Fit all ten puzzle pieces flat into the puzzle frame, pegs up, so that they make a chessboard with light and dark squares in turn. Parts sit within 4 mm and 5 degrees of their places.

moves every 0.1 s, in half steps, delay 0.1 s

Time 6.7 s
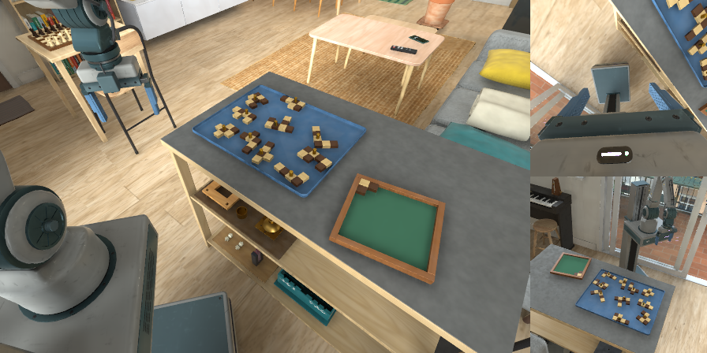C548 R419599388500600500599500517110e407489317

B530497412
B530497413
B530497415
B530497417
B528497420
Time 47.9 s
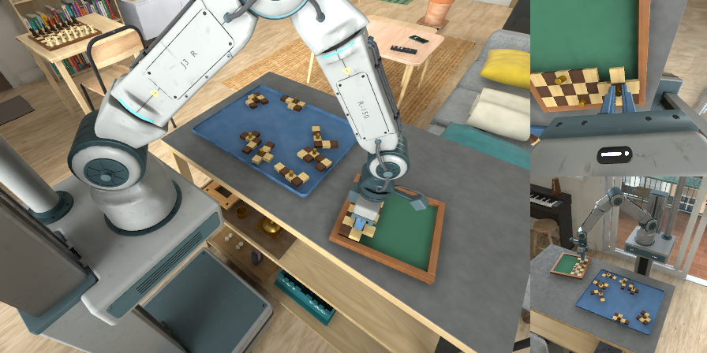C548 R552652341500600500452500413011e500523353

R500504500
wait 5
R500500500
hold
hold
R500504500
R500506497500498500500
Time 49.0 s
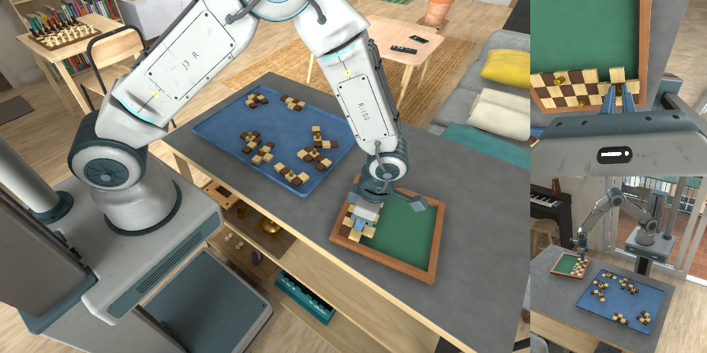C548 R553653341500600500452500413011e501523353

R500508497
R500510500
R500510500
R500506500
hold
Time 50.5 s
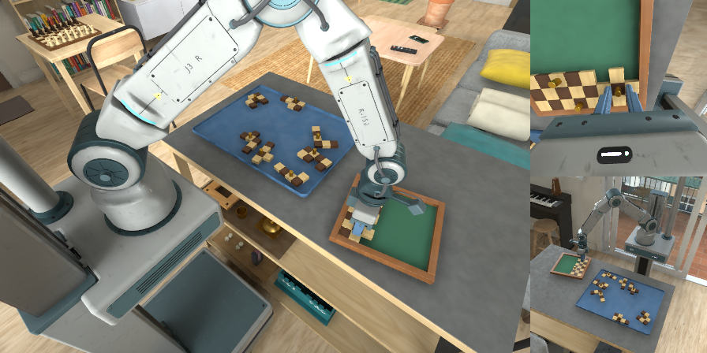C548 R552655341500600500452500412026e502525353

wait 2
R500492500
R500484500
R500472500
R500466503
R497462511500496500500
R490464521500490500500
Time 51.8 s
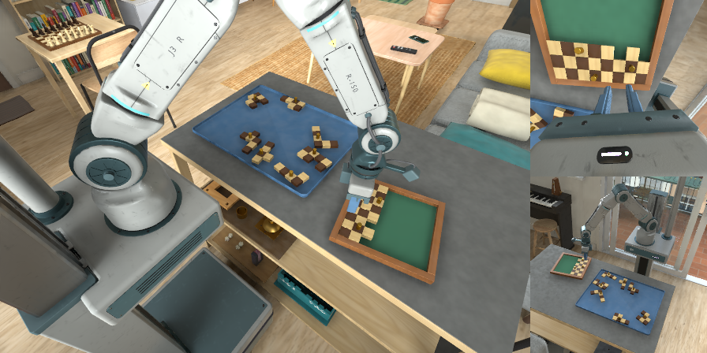C548 R548644352500600500470500404026e493516357

R464500582500460500500
R464500582500460500500
R464498579500460500500
R464498579500460500500
R464498579500460500500
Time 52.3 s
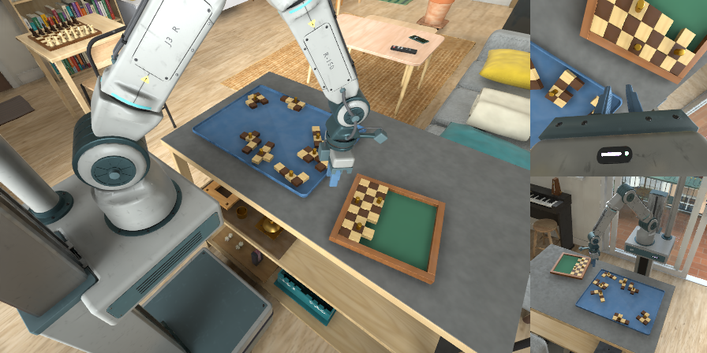C548 R538644373500600500506500400026e487513365

R462500581499460501500
R464500579500460503500
R465500581501460501500
R467500579501460499500
R465500581500460500500
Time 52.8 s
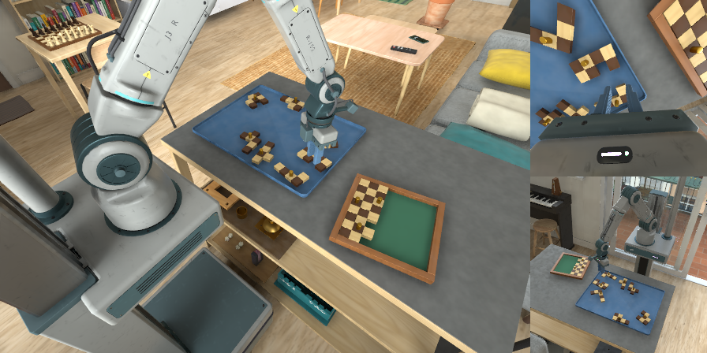C548 R529643394500600500541500409026e482513373

R464500582500460500500
R465500584500460500500
R465500581500458500500
R465500581500460500500
R464500579500460500500
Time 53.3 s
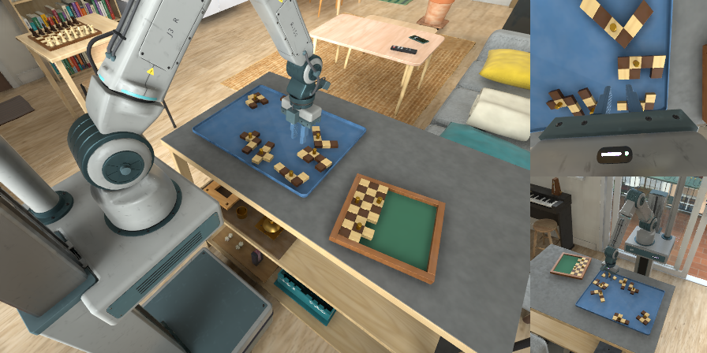C548 R520643415500600500571500430026e478514382

R464498582500460500500
R462500581501460501500
R464500579501460501500
R465500578500460500500
R465500581500460500500
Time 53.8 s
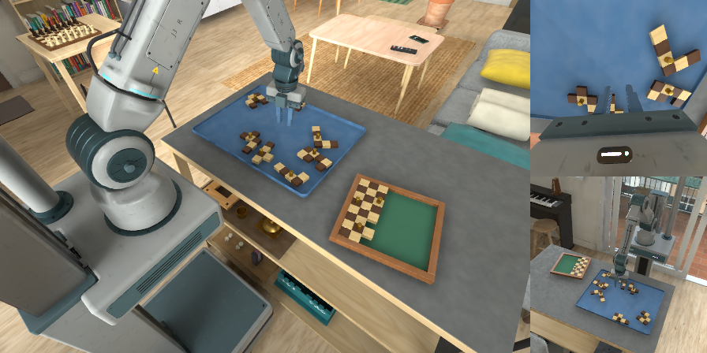C548 R510643436500600500592500460026e475518390

R464500582500460500500
R464500582501460499500
R462500581501460499500
R462500581500460500500
R465500581501460501500
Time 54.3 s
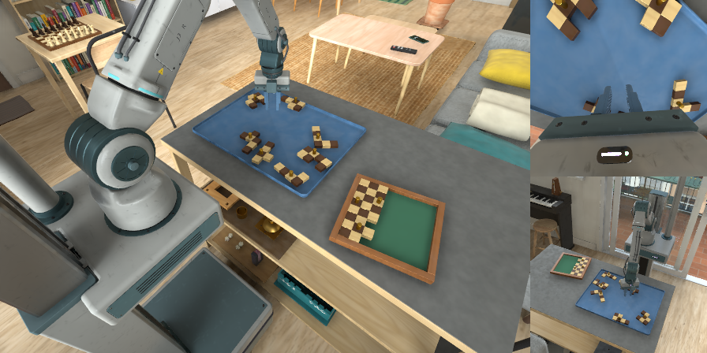C548 R500643457500600500600500495026e473524400

R467500579501460501500
R464500579500460500500
R464504579500460500500
R464508579501460499500
R471516572501464499500
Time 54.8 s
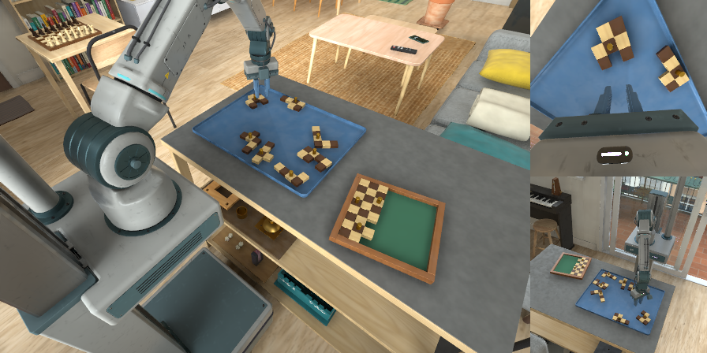C548 R491643478500600499595500531026e471534409

R474520564500470500500
R482524544500478500500
R489524528501486501500
R496518513
R499512504501498499500
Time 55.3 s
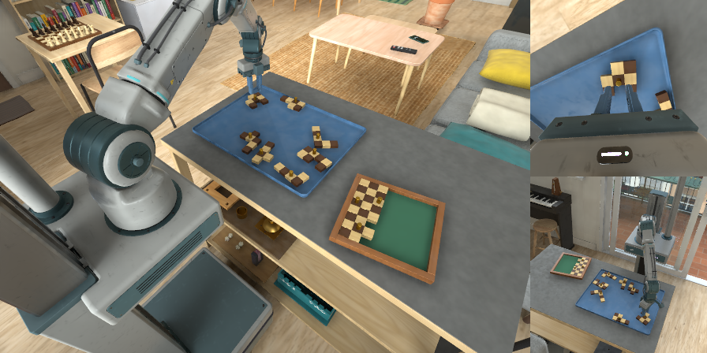C548 R485649492500600499585501553026e469546418

R500506500
hold
hold
hold
R499506499
R499512499
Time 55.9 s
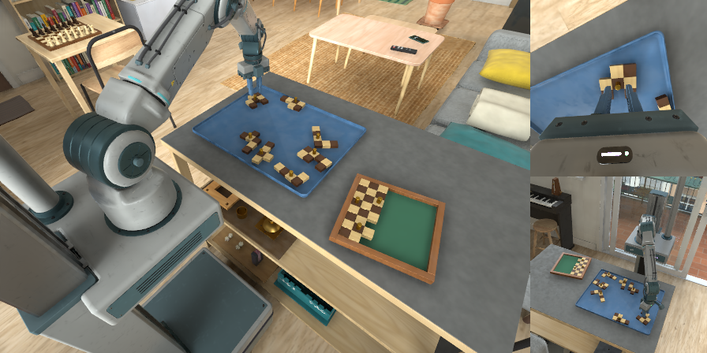C548 R485650493500600500584500554026e469547418

R499520499
R499522499
R499520499
R500514500
R500508500
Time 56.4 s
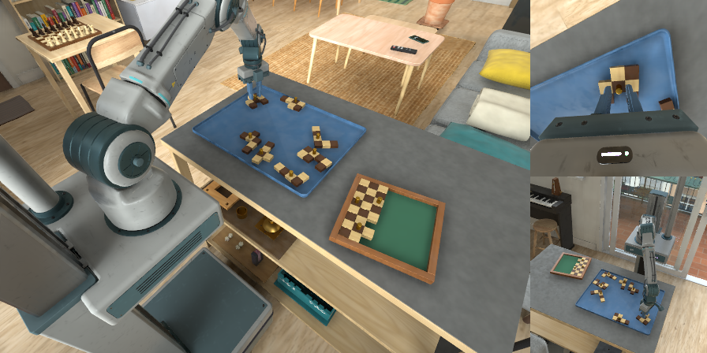C548 R484655493500600500584500554026e469549419

R500504500
hold
R499502499500500500475
R500500500
hold
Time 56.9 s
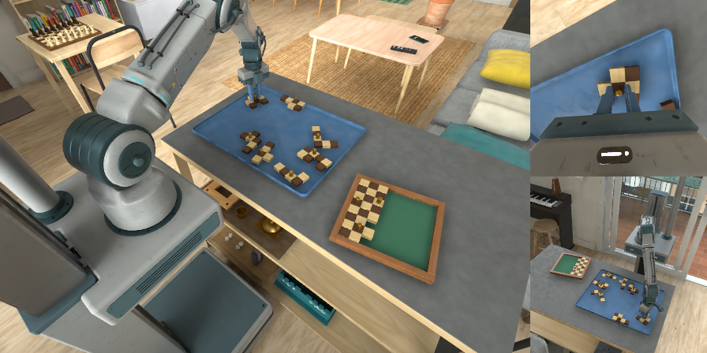C548 R484656493500600500584500554011e469550420

R500500500
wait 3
R500490500
R500478500
R501464499
R501454496
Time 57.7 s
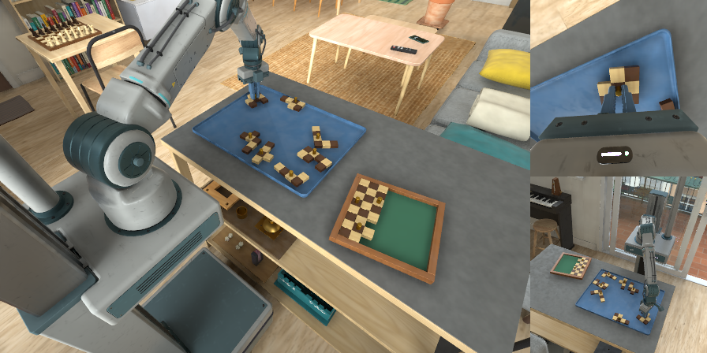C548 R484654493500600500584500554011e469549419

R506448489500506500500
R511450477500512500500
R521460459499520501500
R531470443499528501500
R538484428500534500500
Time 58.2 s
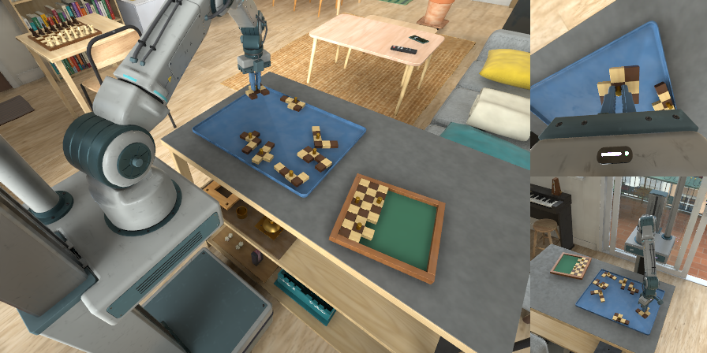C548 R486643488500600500588500547011e469539414

R540494419500538500500
R540498416500540500500
R542498418500540500500
R542498418500540500500
R543500416500540500500
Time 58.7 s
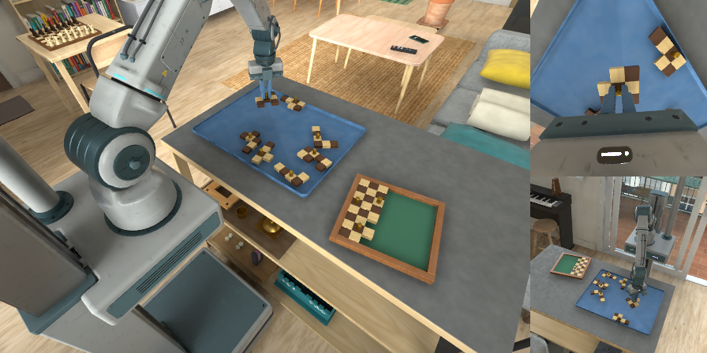C548 R497641468500600500599500515011e472527403

R543500416499540501500
R543500416499540501500
R540500416500540500500
R542500415500540500500
R540500413500540500500
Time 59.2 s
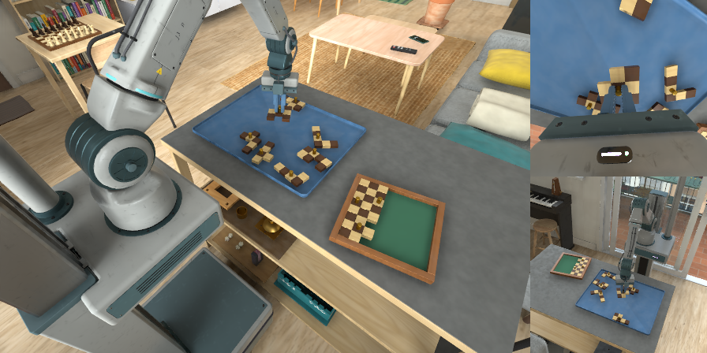C548 R508641446500600500598500479011e475520393

R542500415500540500500
R542500415499540499500
R543498416497540500500
R543500416499540501500
R542500415500540500500
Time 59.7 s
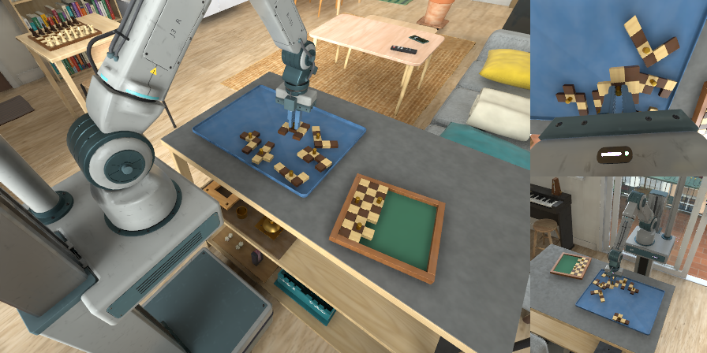C548 R519641424500600500584500445011e478515384

R542500415500540500500
R540498416500540500500
R543500416500542500500
R543500416500540500500
R542500415500540500500
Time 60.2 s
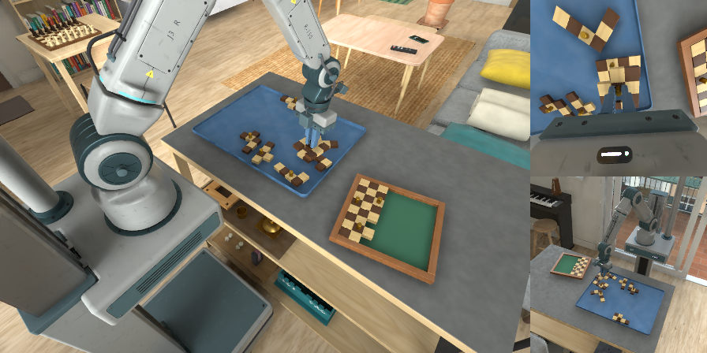C548 R530641402500600500558500419011e482513375

R540500416499540499500
R542500415499540499500
R542500418500540500500
R542500415500540500500
R540500416500540500500
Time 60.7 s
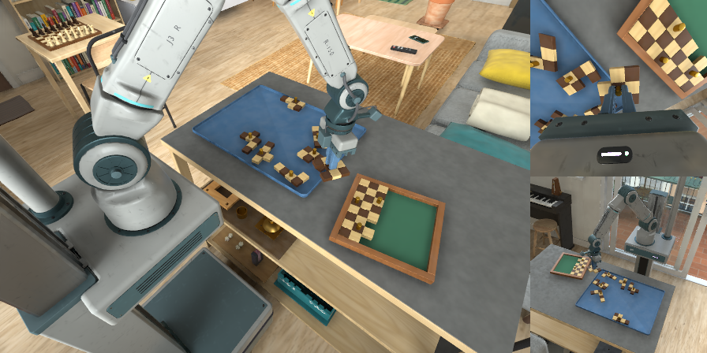C548 R541641381500600500526500403011e487514367

R540500416500540500500
R540498416500540500500
R540498416500540500500
R542498418499540499500
R543498416499540499500
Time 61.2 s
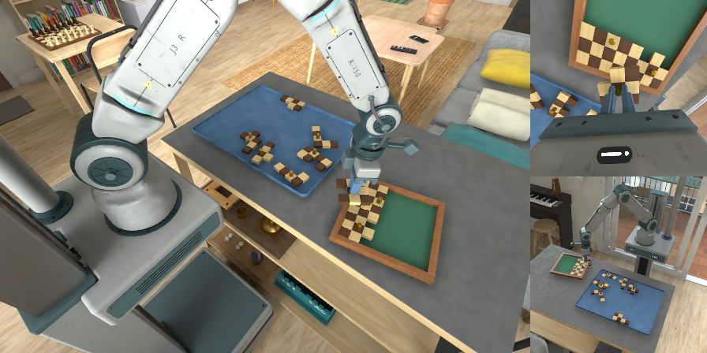C548 R552641359500600500490500401011e493516359

R542500418500540500500
R538504425500536500500
R532510433500532500500
R521516453500522500500
R513520470500514500500
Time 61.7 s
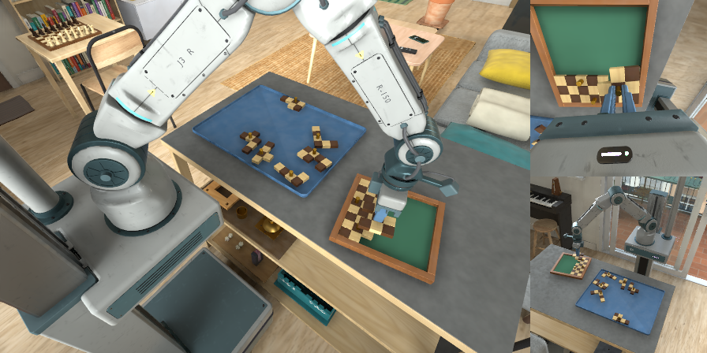C548 R562642339500600500458500409011e500522352

R507524487
R503528497499502499500
R500528500
R499524501
R500518500
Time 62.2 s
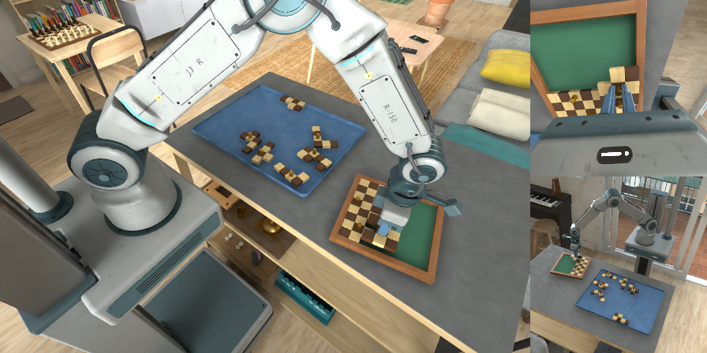C548 R564648335500600500452500412011e504527350

R500512500
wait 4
R500500500
hold
hold
hold
R501502501
hold
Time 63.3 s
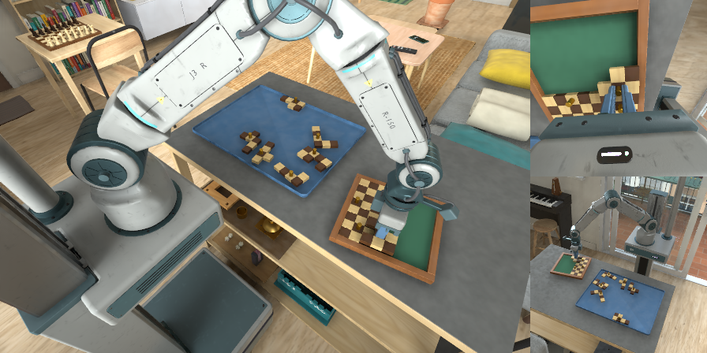C548 R564651335500600500452500412011e505528350

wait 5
R500500500
hold
hold
hold
hold
R499502499
R499504499
R500506500
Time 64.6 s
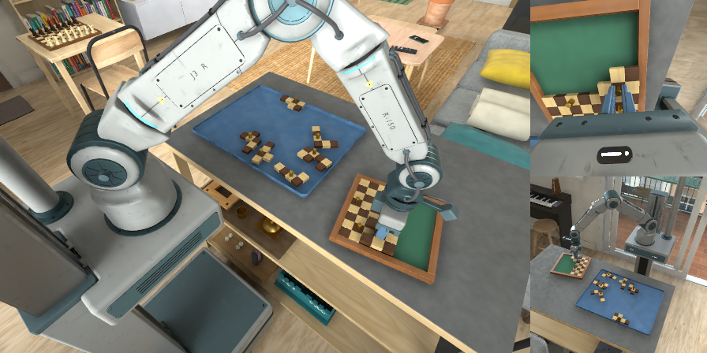C548 R564652335500600500452500412011e505529350

R500506500
hold
hold
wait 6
R499502501
R499506501
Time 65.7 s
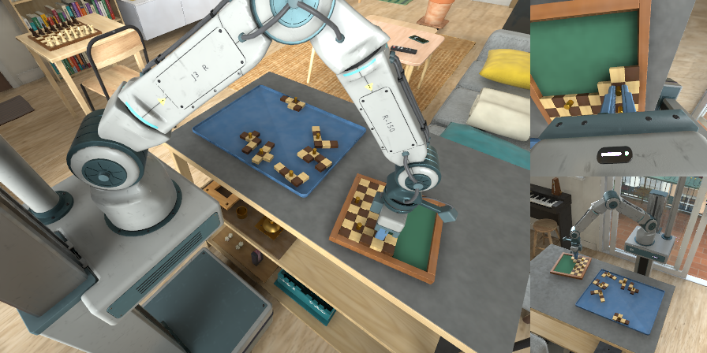C548 R564653335500600500452500412011e506529350

R499508501
R501508501
R500506500
R500504500
hold
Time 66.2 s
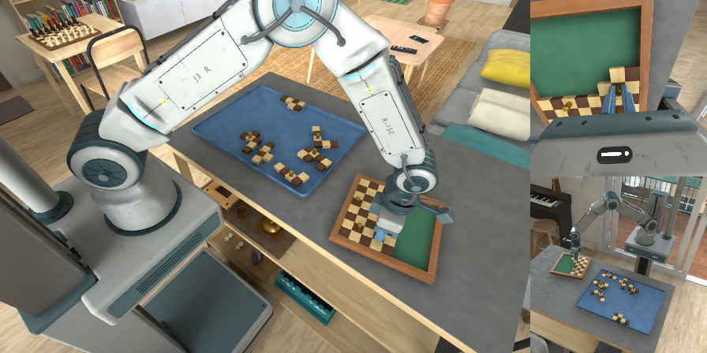C548 R564655335500600500452500412011e507531350

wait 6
R500502500500500500515
hold
hold
hold
hold
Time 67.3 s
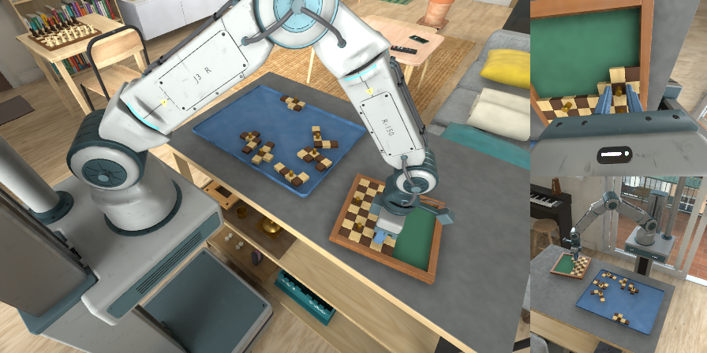C548 R564655335500600500452500412026e507531350

hold
R499492501
R499484501
R500472500
R499466501
R492462509
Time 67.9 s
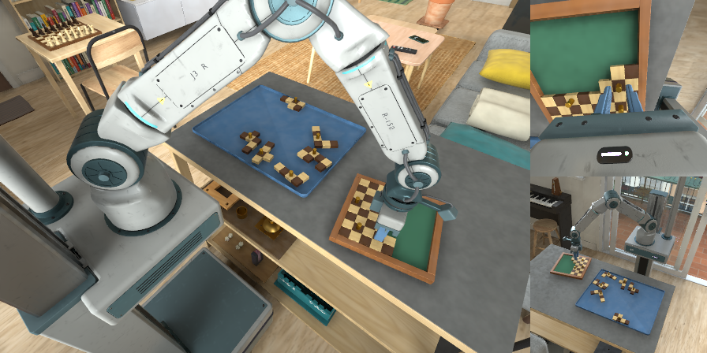C548 R564651335500600500452500412026e505529350

R482464521
R468470538
R454480555500502500500
R444488568
R438496577501504501500
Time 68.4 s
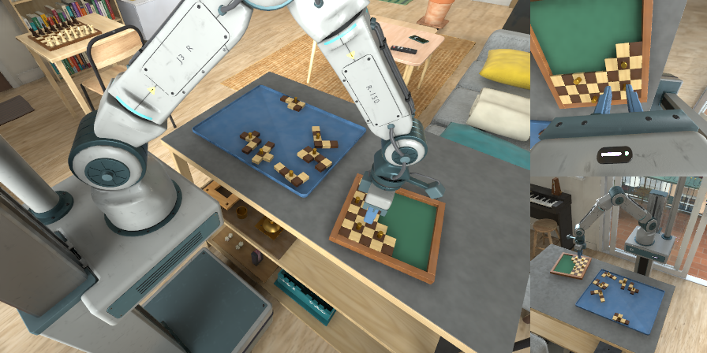C548 R556644344500600500451500413026e498521355

R436500580
R434500578500504500500
R434500578
R434500578500504500500
R434500578
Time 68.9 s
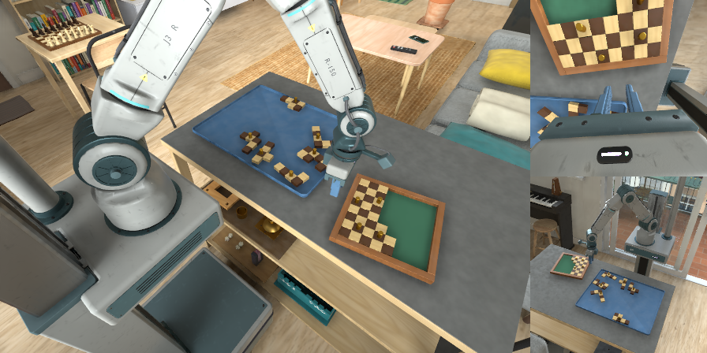C548 R539643365500600500449500414026e488514366

R436500580
R436498580501504501500
R436500580
R434500578499504501500
R434500581
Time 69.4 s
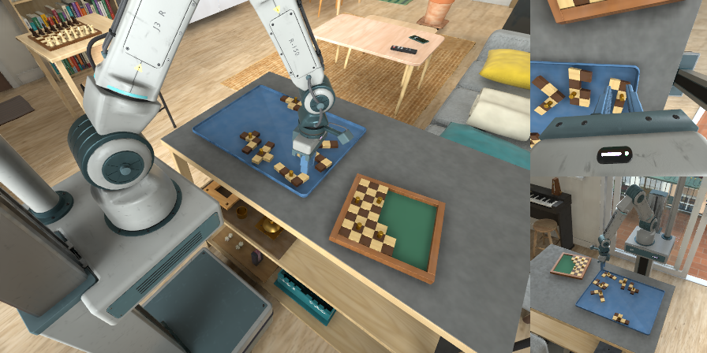C548 R522643385500600500446500416026e477510376

R434500581500502500500
R436500580500504500500
R435500577
R435500577501502501500
R435500577501502501500
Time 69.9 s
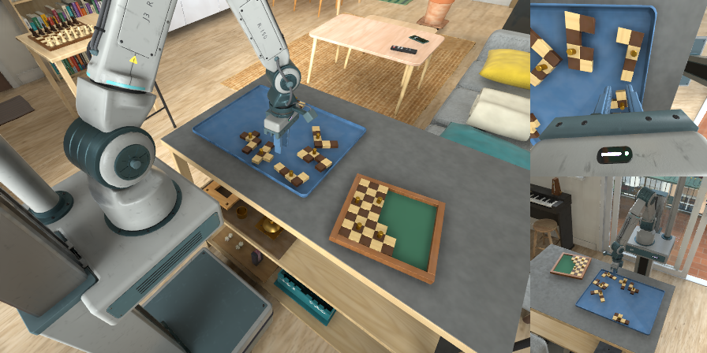C548 R505643405500600499444500417026e464509388

R437500578500504500500
R436506580500504500500
R435510577
R441516568500502500500
R450520560500502500500
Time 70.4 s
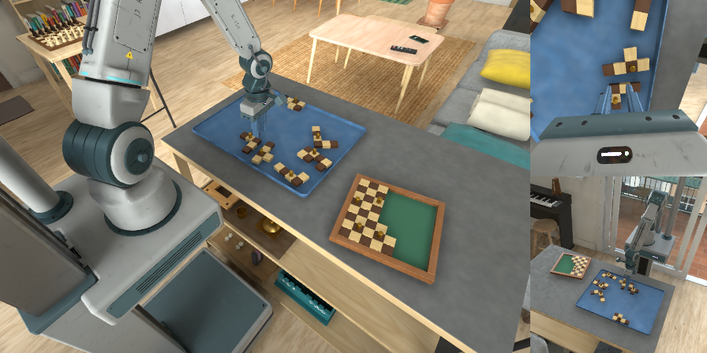C548 R488645425500600500441500419026e452511397

R464522543
R478522526503502500500
R490518513
R497512506
R500506500
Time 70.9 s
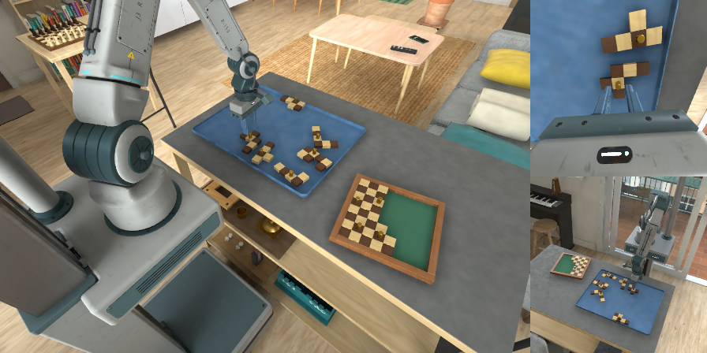C548 R481650434500600500440500420026e447515404

hold
hold
hold
R501506501
R501512501
R500518500
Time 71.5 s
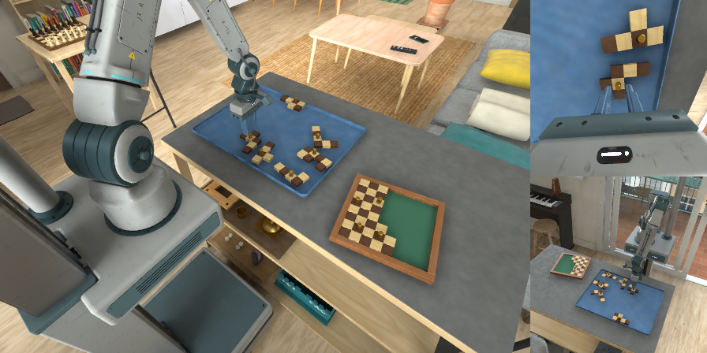C548 R481651433500600501440500420026e448516405

R500522500
R500520497
R501516499
R501508499
R500504500
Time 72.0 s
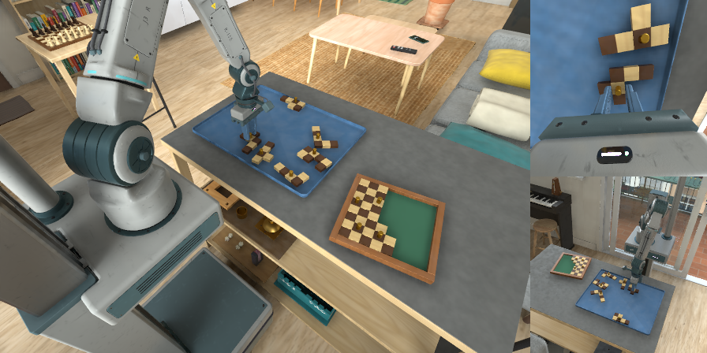C548 R481656433500600500440500420026e450519407

hold
R500500500500500500474
R500500500
hold
hold
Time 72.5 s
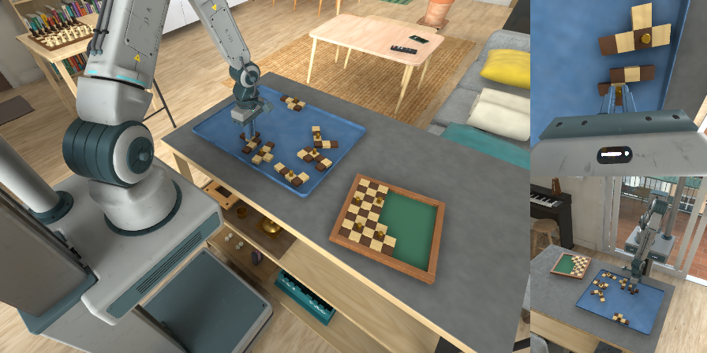C548 R481656433500600501440500420011e450519407

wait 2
R500492500
R500480500
R500464500
R503454497
R510450490499496501500
